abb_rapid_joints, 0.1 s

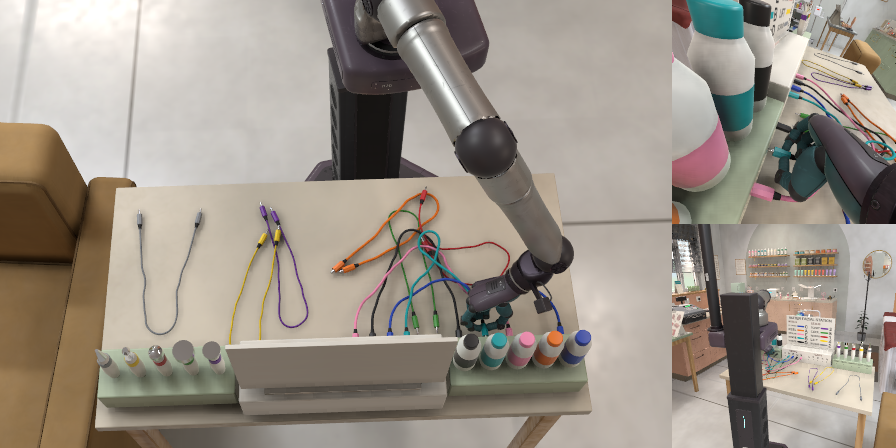R joints -11 91 23 70 97 -67 12, 556 86 835, 36 -9 -93, -24 -97 0, 1, tips 16 35 106, 19 56 108, 6 45 63, -10 43 55, -22 42 50. Torso joints 914. Base. Camera 1097 -319 2581, -44 8 -90, 22 98 -1
MoveAbsJ [-11.0,90.5,23.4,70.1,97.4,-66.6,12.1], vmax, fine, tool0;
g_MoveTo 0.7;
Set_thumb [16.0,34.9,105.9];
Set_index [18.8,56.4,107.6];
Set_middle [6.2,44.7,62.7];
Set_ring [-10.4,43.1,55.3];
Set_little [-22.0,42.3,50.3];
Set_torso [914.0];
Set_base [0.0,0.0,0.0];

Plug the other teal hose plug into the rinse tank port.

MoveAbsJ [-10.8,90.7,23.4,69.6,97.5,-66.6,11.5], vmax, fine, tool0;
g_MoveTo 0.0;
Set_thumb [20.6,55.8,92.9];
Set_index [22.8,36.9,94.2];
Set_middle [6.2,45.3,62.2];
Set_ring [-10.8,43.5,55.2];
Set_little [-22.4,42.3,49.8];
